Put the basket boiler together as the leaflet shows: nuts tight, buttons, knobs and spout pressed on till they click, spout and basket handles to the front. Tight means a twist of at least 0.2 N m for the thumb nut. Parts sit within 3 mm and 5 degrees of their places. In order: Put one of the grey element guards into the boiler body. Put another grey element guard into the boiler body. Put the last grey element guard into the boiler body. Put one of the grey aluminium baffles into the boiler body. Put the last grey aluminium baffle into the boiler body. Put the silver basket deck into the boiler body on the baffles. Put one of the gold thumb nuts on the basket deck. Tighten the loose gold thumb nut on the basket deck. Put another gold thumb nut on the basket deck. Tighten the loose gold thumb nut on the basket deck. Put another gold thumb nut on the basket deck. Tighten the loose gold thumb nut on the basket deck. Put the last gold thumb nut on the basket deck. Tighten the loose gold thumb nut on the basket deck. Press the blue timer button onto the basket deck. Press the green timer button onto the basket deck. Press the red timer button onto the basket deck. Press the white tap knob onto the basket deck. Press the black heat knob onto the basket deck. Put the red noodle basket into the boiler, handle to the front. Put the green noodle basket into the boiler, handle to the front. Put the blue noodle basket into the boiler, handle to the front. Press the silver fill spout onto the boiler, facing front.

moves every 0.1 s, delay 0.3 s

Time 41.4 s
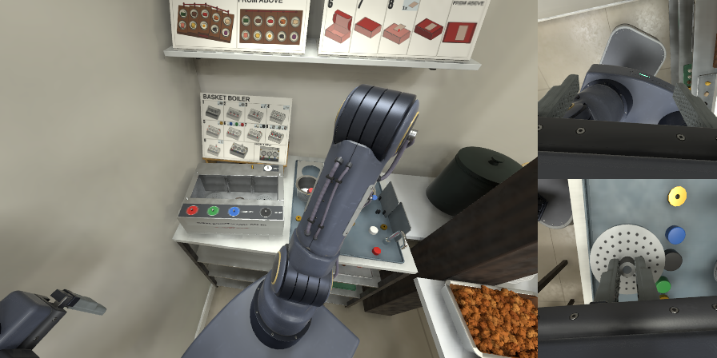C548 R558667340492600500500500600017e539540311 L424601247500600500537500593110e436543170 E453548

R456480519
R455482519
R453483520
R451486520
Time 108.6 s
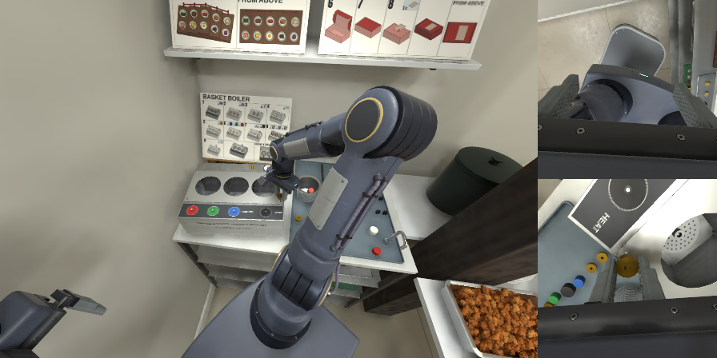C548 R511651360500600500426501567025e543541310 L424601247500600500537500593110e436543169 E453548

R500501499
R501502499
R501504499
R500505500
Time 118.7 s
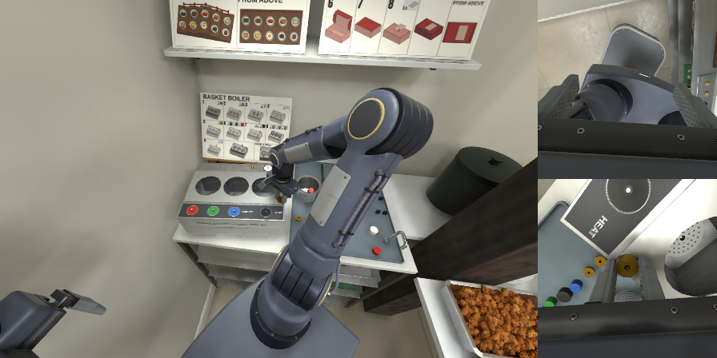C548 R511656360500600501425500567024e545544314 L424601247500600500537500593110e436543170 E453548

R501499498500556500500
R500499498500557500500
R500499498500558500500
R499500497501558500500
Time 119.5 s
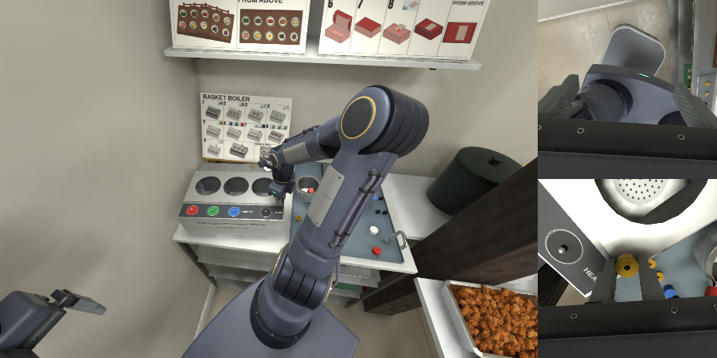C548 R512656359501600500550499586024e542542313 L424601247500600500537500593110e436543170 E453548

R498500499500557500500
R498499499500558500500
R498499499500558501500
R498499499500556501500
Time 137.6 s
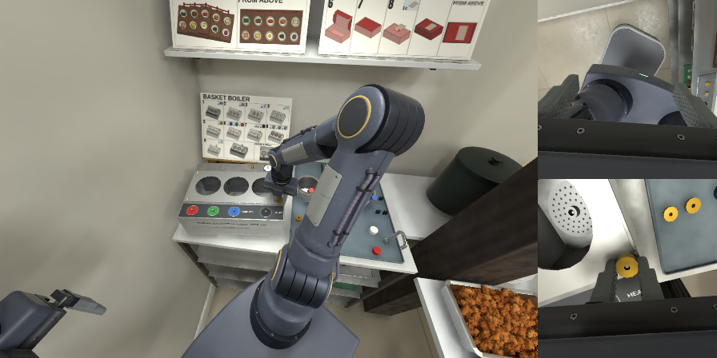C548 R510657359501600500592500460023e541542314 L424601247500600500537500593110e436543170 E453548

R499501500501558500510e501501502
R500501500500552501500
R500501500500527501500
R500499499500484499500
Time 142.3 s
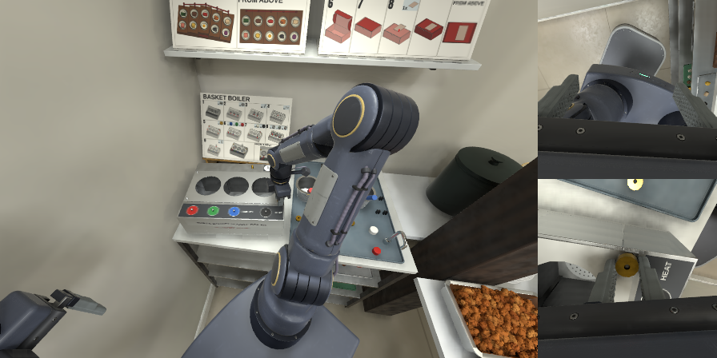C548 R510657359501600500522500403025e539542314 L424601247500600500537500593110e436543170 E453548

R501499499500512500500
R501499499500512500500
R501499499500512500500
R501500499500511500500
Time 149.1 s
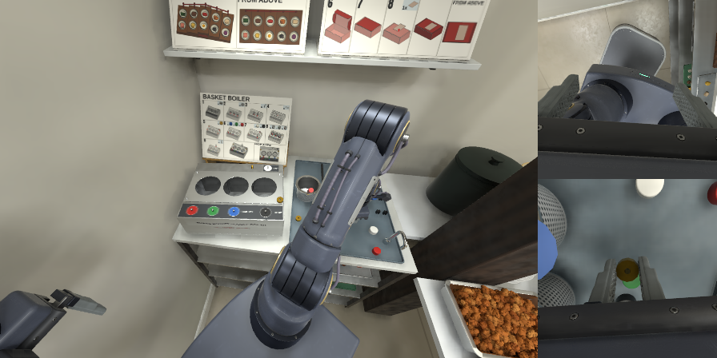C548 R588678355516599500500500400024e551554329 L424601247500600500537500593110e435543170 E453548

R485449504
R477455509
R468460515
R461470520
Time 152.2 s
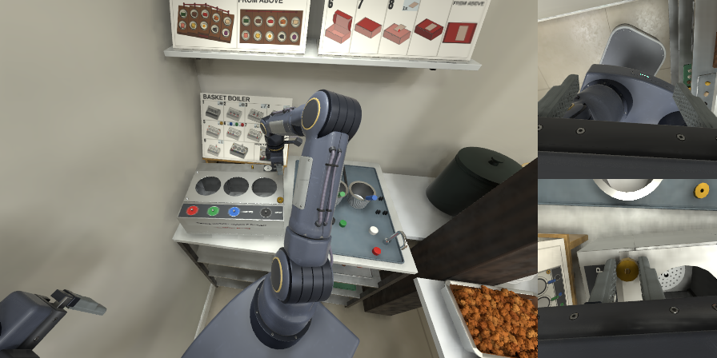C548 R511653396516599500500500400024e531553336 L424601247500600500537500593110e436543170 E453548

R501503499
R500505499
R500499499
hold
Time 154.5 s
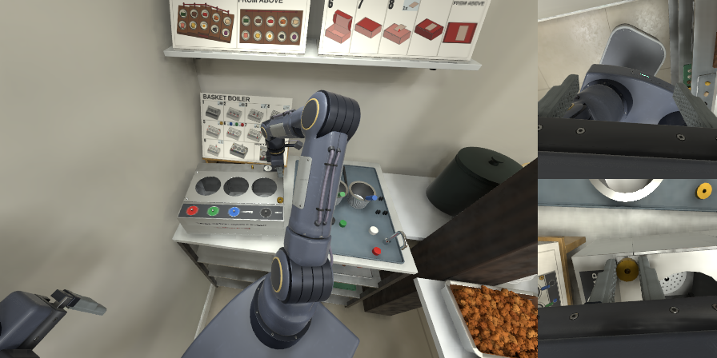C548 R512656395516599500500500400024e530554337 L424601247500600500537500593110e436543169 E453548

hold
hold
hold
R500499499500500500514
R500499499500500500511
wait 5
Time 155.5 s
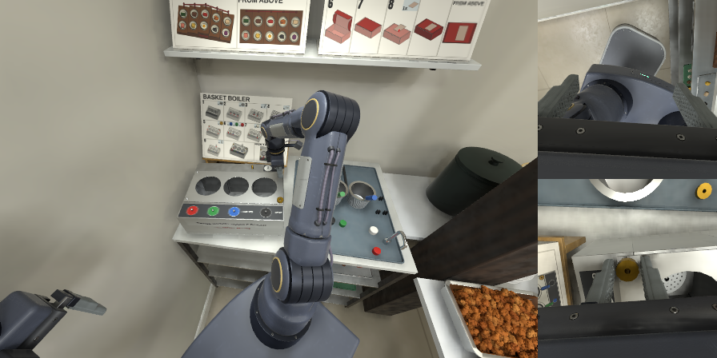C548 R512656395516599500500500400036e530554337 L424601247500600500537500593110e436543170 E453548

R500499498500496503500
R500500498499490507500
R500500498499487510500
R499500499499486511503
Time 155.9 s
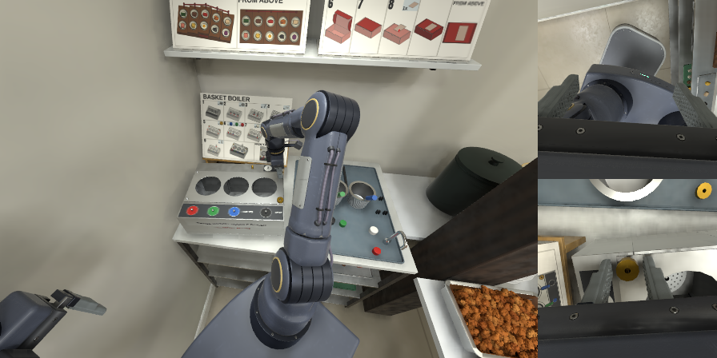C548 R512656395515599500500500400035e530554337 L424601247500600500537500593110e436543170 E453548

R498499499499475508500
R499498499499458504500
R500498499500447501495
R501499499500444500500e511504501
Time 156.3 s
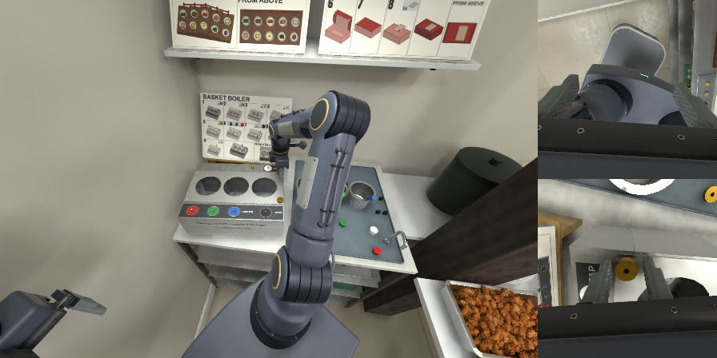C548 R511656395503600500517499401035e535554335 L424601247500600500537500593110e436543170 E453548

R501500498500444500500
R501499498500444500504
R500499498500442500500
R500499499500442500500
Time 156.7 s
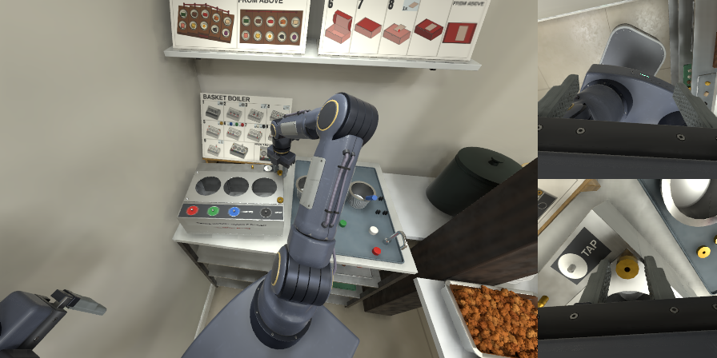C548 R511656395500600500582500443033e539555336 L424601247500600500537500593110e436543170 E453548

R500499499500443500500e511506502
R500499499500444500500
R501500499500443500500
R500499499501443500500
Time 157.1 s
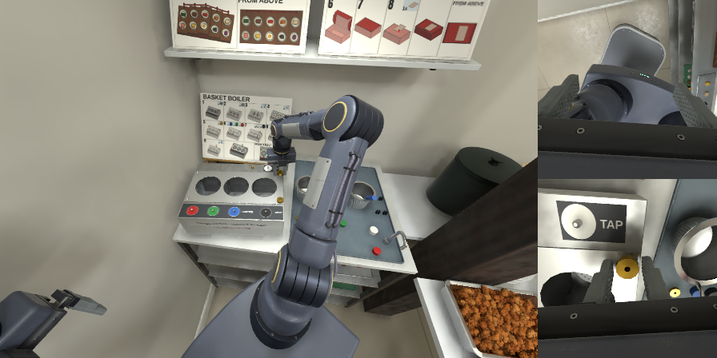C548 R511656395500600500597500524032e542556336 L424601247500600500537500593110e436543170 E453548

R500499498501443500500e511507501
R500499498500442500500
R500500499500443500500
R499499499500444500481
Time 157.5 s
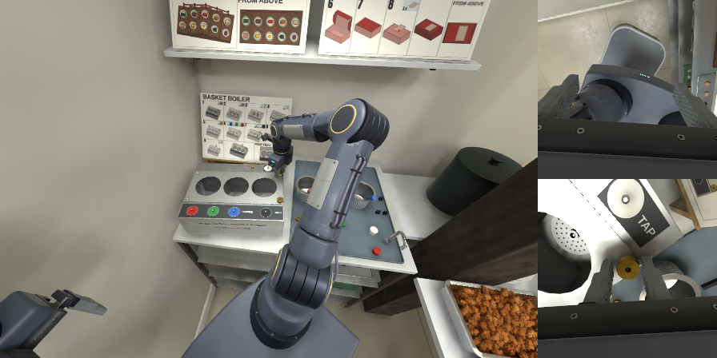C548 R511656395500600500548500588032e546559337 L424601247500600500537500593110e436543169 E453548

R500499499500442500500
R501498499500443500500e512510502
R501499499500472500500
R501499498500517500500
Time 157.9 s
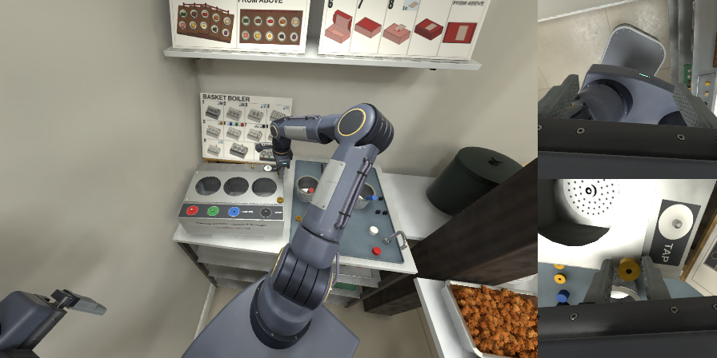C548 R511656395500600500467500595032e550562337 L424601247500600500537500593110e436543169 E453548

R501499498500547500500
R501499499500557500500
R501499498500560500500e490492498
R501499498500558500500
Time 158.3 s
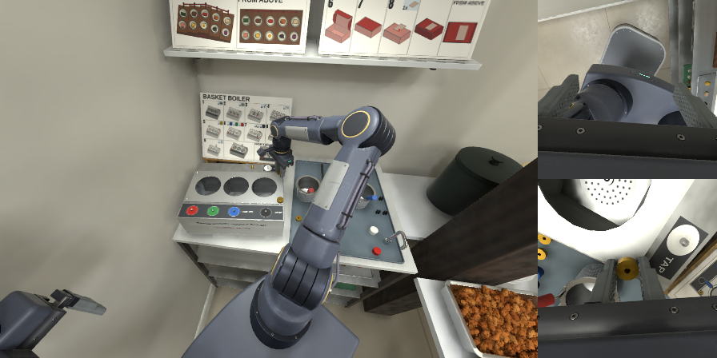C548 R511656395500600500452500588025e553563338 L424601247500600500537500593110e436543169 E453548

R501499497500558500500
R501499497500557500500
R501500497499557500500e492495499
R501500497499558500500
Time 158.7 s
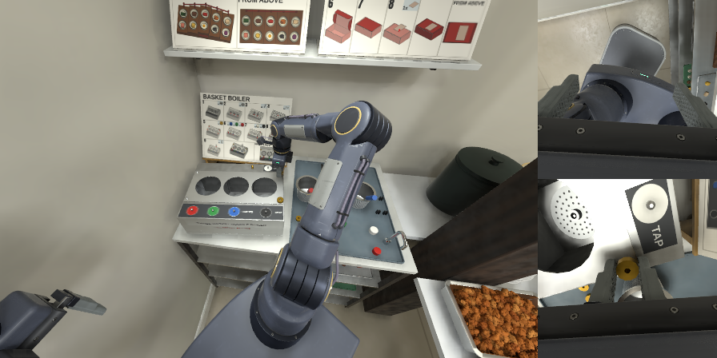C548 R511656395500600500535500594025e548560337 L424601247500600500537500593110e436543169 E453548

R501500497499557500500
R501499497499558500500
R501499497499559500500
R500500497499558500500e493497499
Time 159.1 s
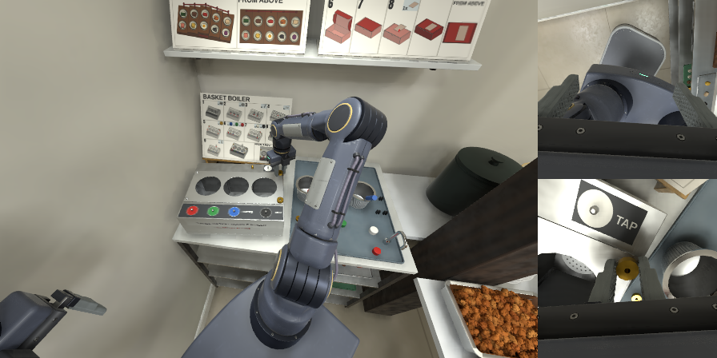C548 R511656395500600501592500538025e544557336 L424601247500600500537500593110e436543169 E453548

R500500497500557500500
R500500497500557500500
R500500497499558500500
R500500497499558500500
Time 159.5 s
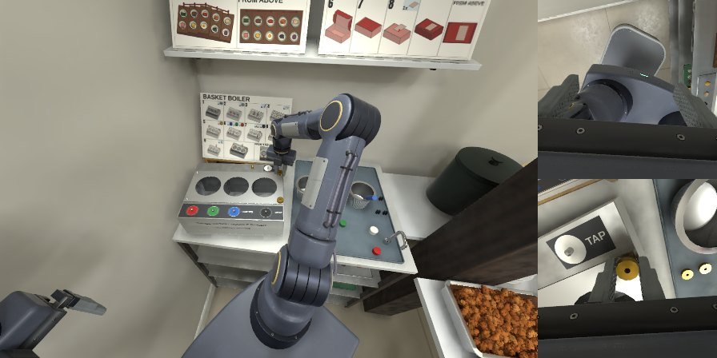C548 R511656395500600500594500466025e540555336 L424601247500600500537500593110e436543169 E453548

R500500497500558500500e493497499
R500500497500558500514
R500500498500557500508
R500500498500558500500
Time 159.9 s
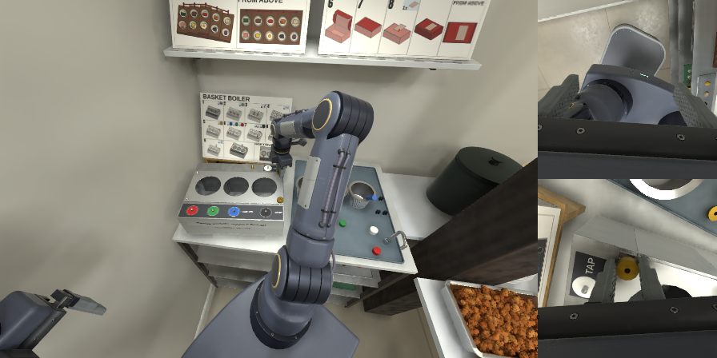C548 R511656395500600500528500404025e536554335 L424601247500600500537500593110e436543169 E453548

R500500498500528500500
R500499499500484500500
R500499499500453500500
R501499499500444500500e512504501
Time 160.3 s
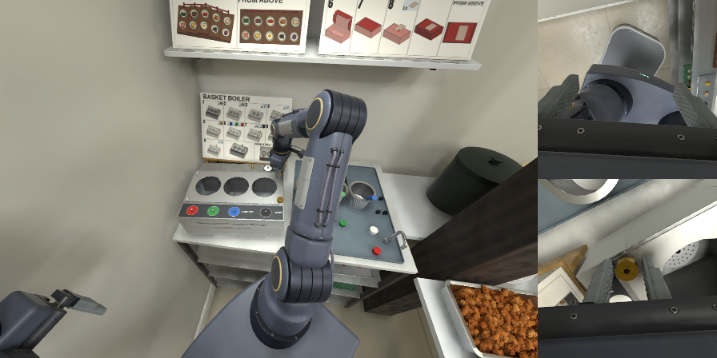C548 R511656395500600500451500413033e533553335 L424601247500600500537500593110e436543170 E453548

R501499499500442501500
R501499499500442501500
R499499500500442500500
R499499499500443500500
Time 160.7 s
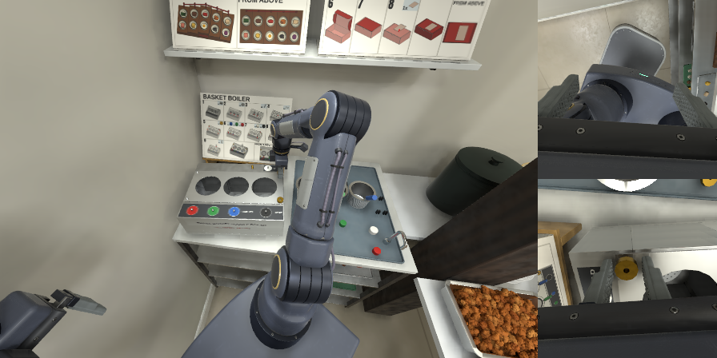C548 R511656395500600500503500400033e535553335 L424601247500600500537500593110e436543170 E453548

R500499499500443500500e511504502
R501499499500443500500
R500500499500443500500
R499499499500443500500
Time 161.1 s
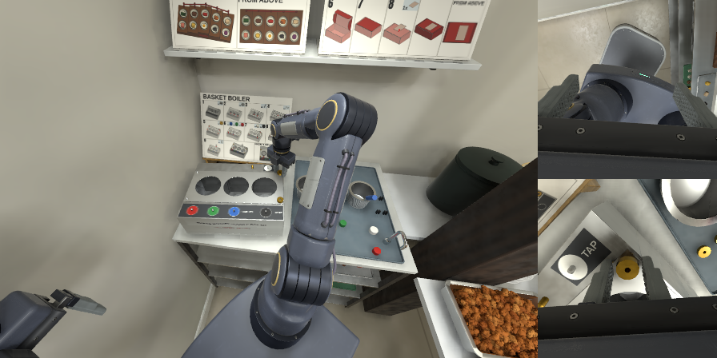C548 R511656395500600500583500444033e538555336 L424601247500600500537500593110e436543169 E453548

R500499499500443500500
R500499499500442500500e512506501
R500499499500443500500
R501499499500444500500
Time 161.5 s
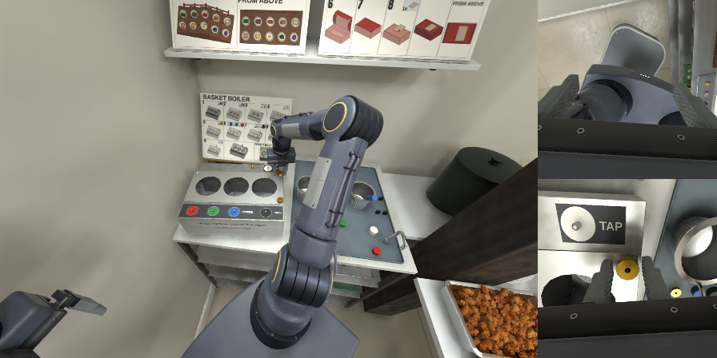C548 R511657395500600500597500523033e542557336 L424601247500600500537500593110e436543169 E453548

R500499499500444500500
R500499499500443500481
R500499499500443500500e512508501
R500499499500444501500
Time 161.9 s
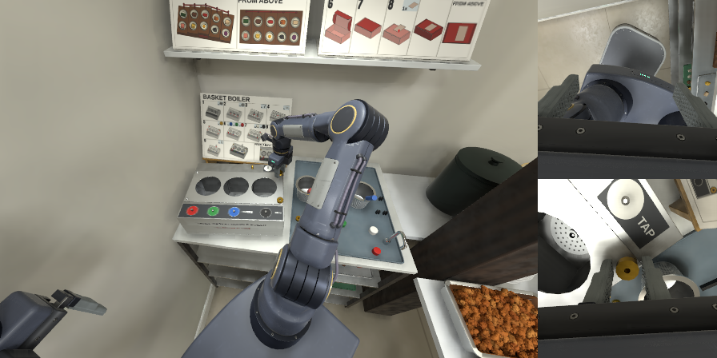C548 R511657395500600500548500588033e546559337 L424601247500600500537500593110e436543169 E453548

R501500498500458501500
R500500498501480500500
hold
R500499499500500500500
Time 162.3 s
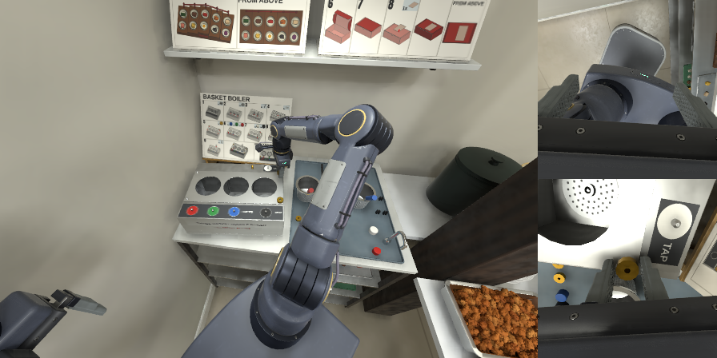C548 R511656395500600499469500595025e551562338 L424601247500600500537500593110e436543169 E453548

hold
hold
R500499499500523500500
R500499499500546500500
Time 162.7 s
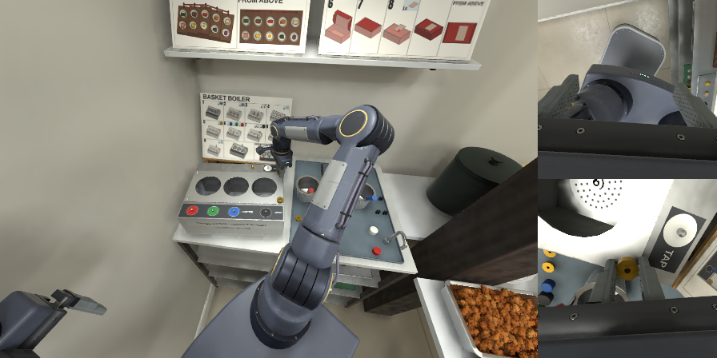C548 R511656395500600500460500592024e552563338 L424601247500600500537500593110e436543169 E453548

R500499499500557500500e492494498
R501499499500557500500
R501499499500557500500
R500500499500558500500
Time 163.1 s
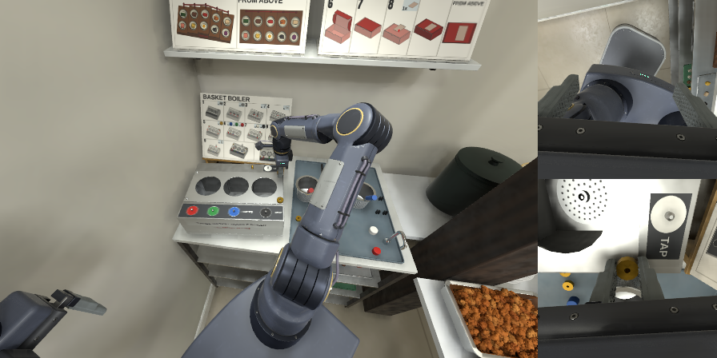C548 R511656395500600500502500600023e550561338 L424601247500600500537500593110e436543170 E453548

R500500499500557500500
R500500499500557500500e492496499
R500500498500557500500
R500500498500558500500
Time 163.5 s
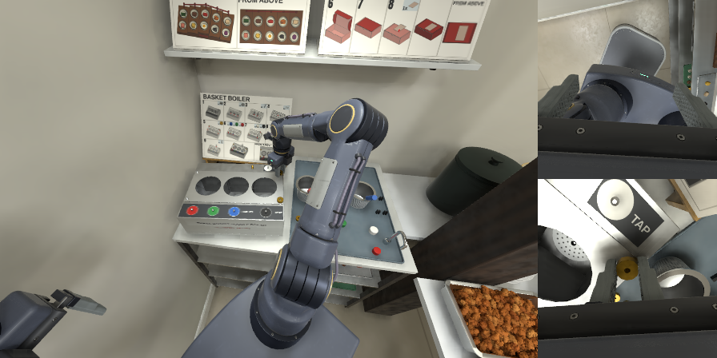C548 R511656395500600500568500573023e546559337 L424601247500600500537500593110e436543170 E453548

R500500498500557500500
R500499498500557500500
R500499498500558500500e493497500
R500500498500557500500
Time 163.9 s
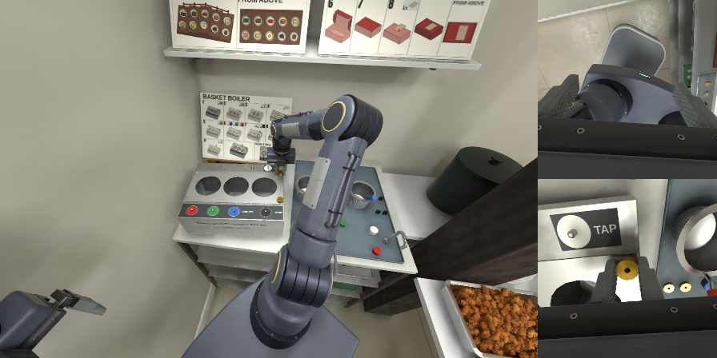C548 R511656395500600500599500488023e542556336 L424601247500600500537500593110e436543170 E453548

R500500498500556500500
R500500498500556500500
R500500498500558500500
R500500498500558500514
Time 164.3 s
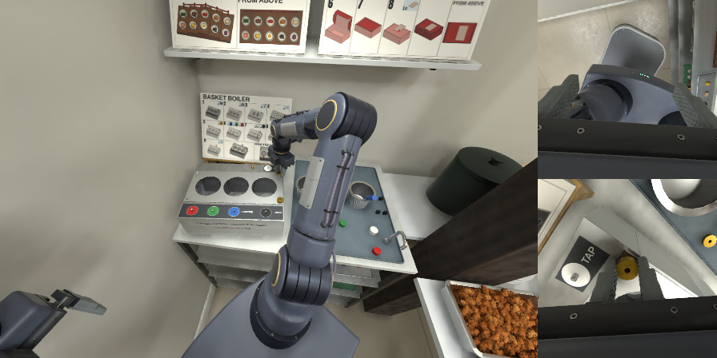C548 R511657395500600500558500419023e538555336 L424601247500600500537500593110e436543169 E453548

R500500498500557500510e494498499
R500500497500548500500
R500500497500511500500
R500500498500469500500
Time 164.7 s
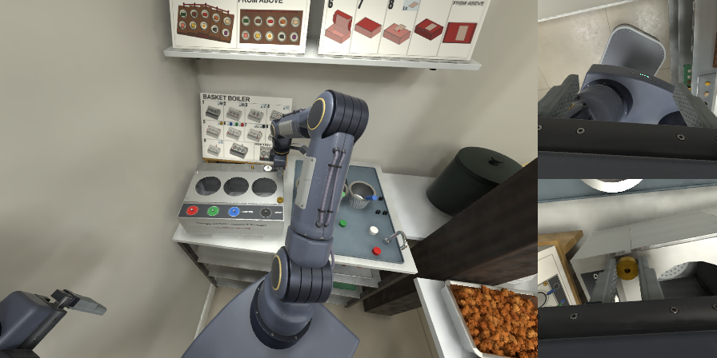C548 R511657395500600500479500402023e534553335 L424601247500600500537500593110e436543169 E453548

R501499499500448500500
R501499499500443500500
R501499499500443500500
R500499499500443501500e512504501
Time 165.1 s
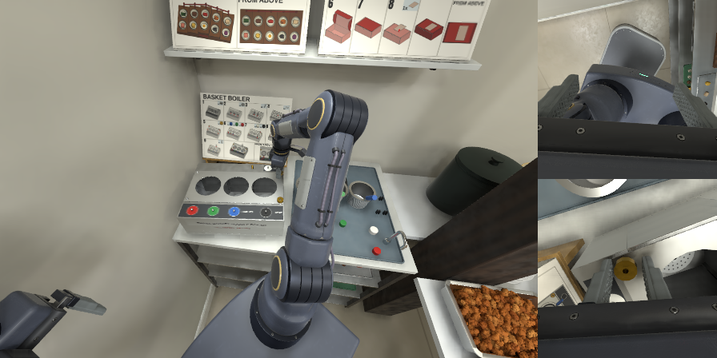C548 R511657395500600500480500402033e533553335 L424601247500600500537500593110e436543170 E453548

R500499499500443500500
R500499499500442500500
R500499499500442500500
R501498499500444500500e511505501
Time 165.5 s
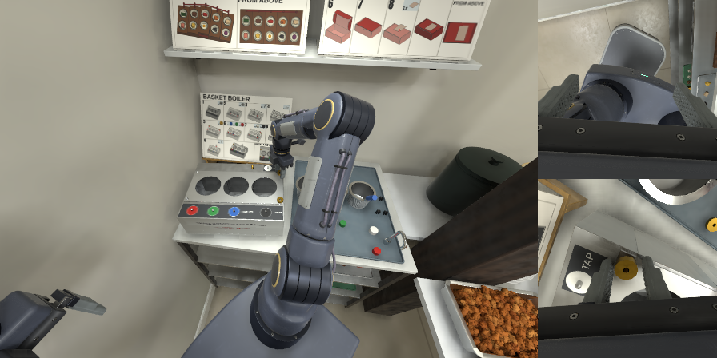C548 R511657395500600500559500419033e537554335 L424601247500600500537500593110e436543170 E453548

R501498499500443500500
R501499499500443500500
R500499499500443500500
R500499499500442500500
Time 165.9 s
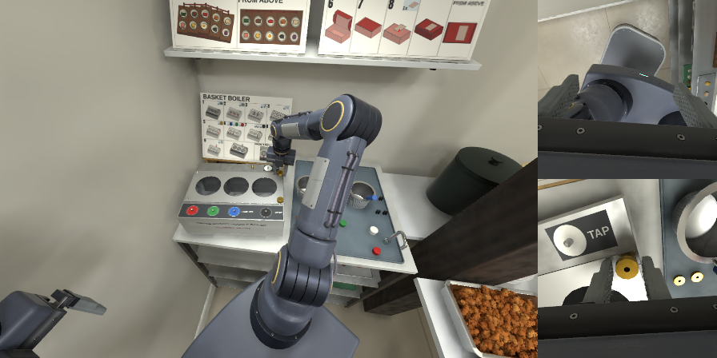C548 R511656395500600500600500490033e541556336 L424601247500600500537500593110e436543170 E453548

R500499499500443500500e512507502
R500499499500443500500
R500499499500444500500
R500499499500443500480
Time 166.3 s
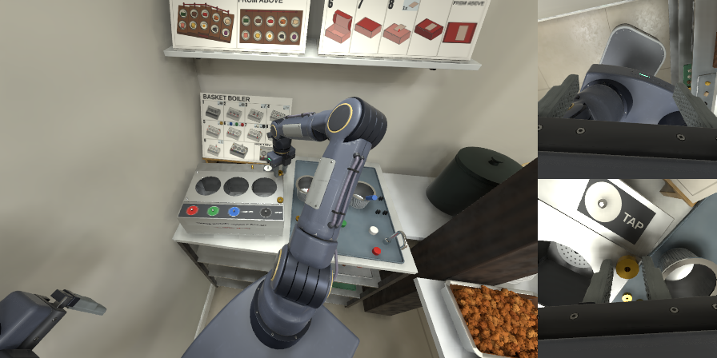C548 R511656395500600500574500568033e545558336 L424601247500600500537500593110e436543170 E453548

R500499499500442500500e511508502
R500499499501450500500
R500499499500489500500
R500499498500531500500
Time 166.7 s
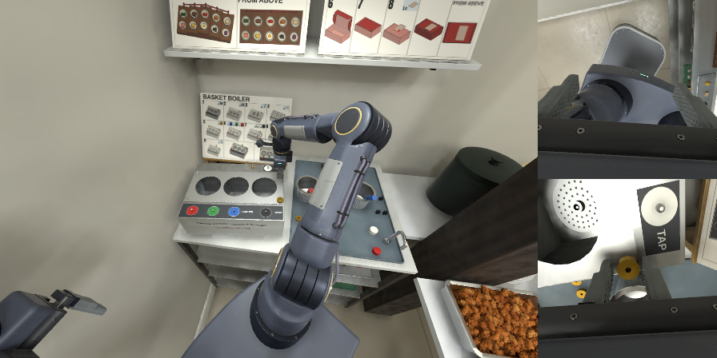C548 R511656395500600500501500600033e549561337 L424601247500600500537500593110e436543170 E453548

R500499498500553500500
R500499498500558500500e492494498
R500499499500559500500
R500499499500557500500
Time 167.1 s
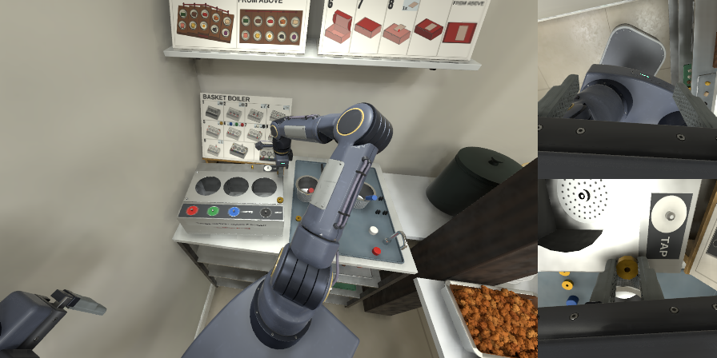C548 R511656395500600500501500600023e550561338 L424601247500600500537500593110e436543169 E453548

R499499499500557500500
R499500499500557500500
R500500499500558500500e492495499
R500500499500557500500
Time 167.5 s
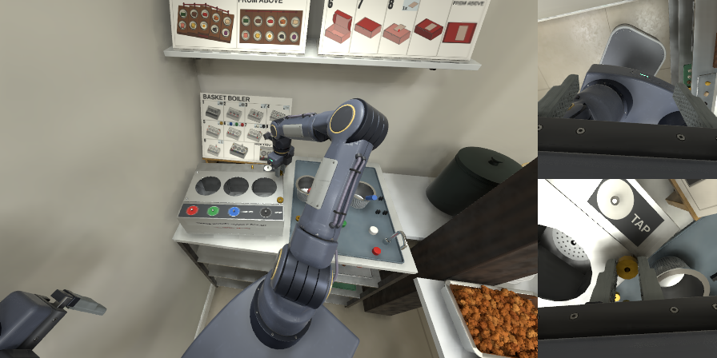C548 R511656395500600500568500573023e546559337 L424601247500600500537500593110e436543170 E453548

R500500499500558500500
R500500499500557500500
R500500499500557500500e493497499
R500500499500556500500
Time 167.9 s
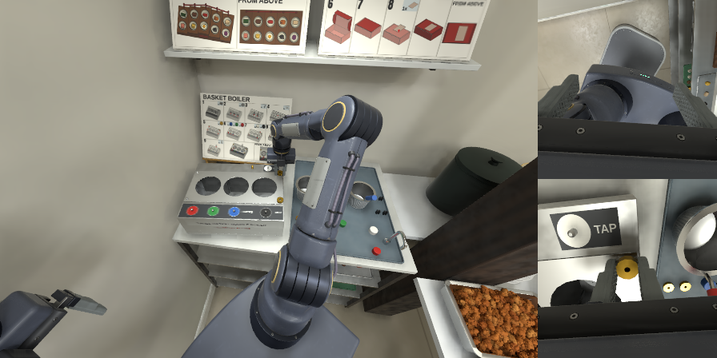C548 R511657395500600500599500488023e542557336 L424601247500600500537500593110e436543170 E453548

R501501499500557500500
R501501498500558500500
R501501498500557500500
R501501497500557500515e493498499
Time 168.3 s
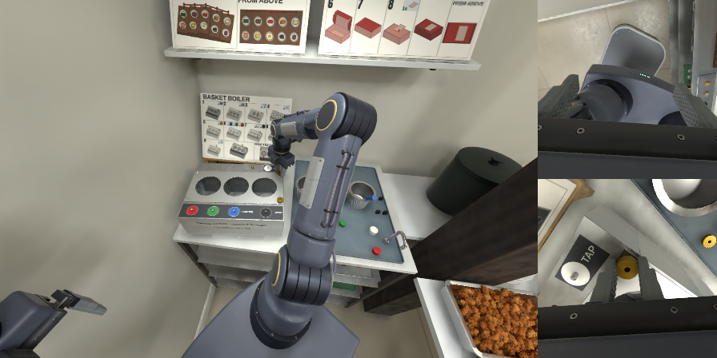C548 R511657395500600500566500425023e538555336 L424601247500600500537500593110e436543170 E453548

R501501497500557500510
R500501497500550500500
R500500497500510500500
R500500497499469500500
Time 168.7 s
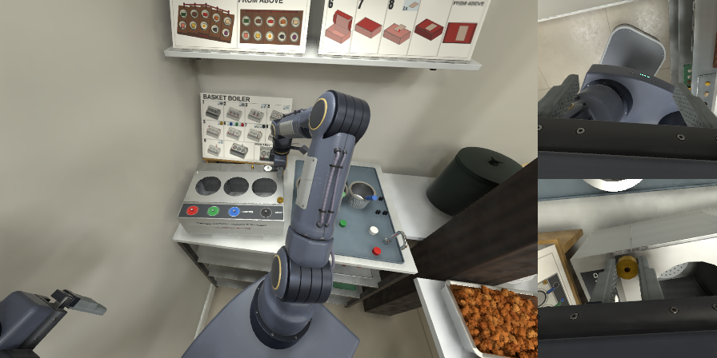C548 R511656395500600500478500402023e534553335 L424601247500600500537500593110e436543169 E453548

R501499499500448500500
R501499500500443500500e511504502
R500498500500443500500
R500499500500443500500
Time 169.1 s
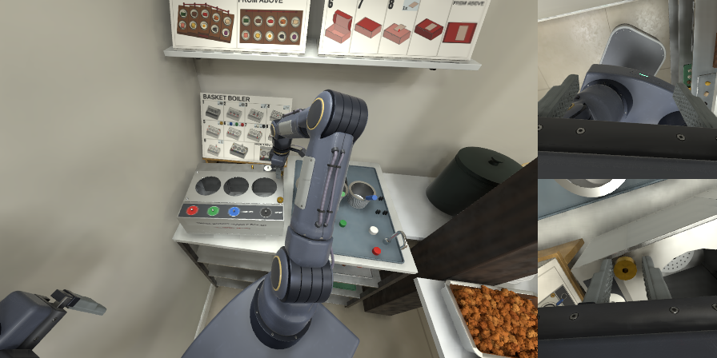C548 R511657395500600500470500405033e533553335 L424601247500600500537500593110e436543170 E453548

R500499499500443500500
R500499499500443500500
R500499499500443500500e512505501
R500499499500443500500
